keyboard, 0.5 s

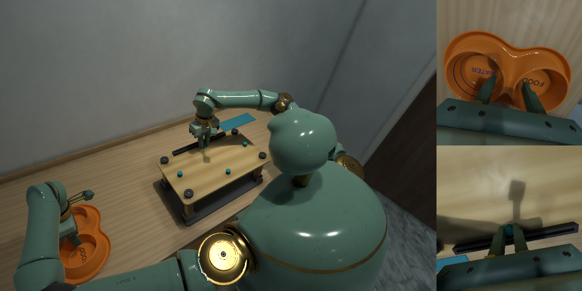R -12 608 676, 0 100 0, -81 0 -59, 16. L -408 726 337, 0 100 0, 58 0 -81, 54. Base. Camera 772, 5 67 74, 100 -8 0

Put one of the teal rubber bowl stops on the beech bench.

R> d28 r45 w32 e9 x16 L> d33 r70 w12
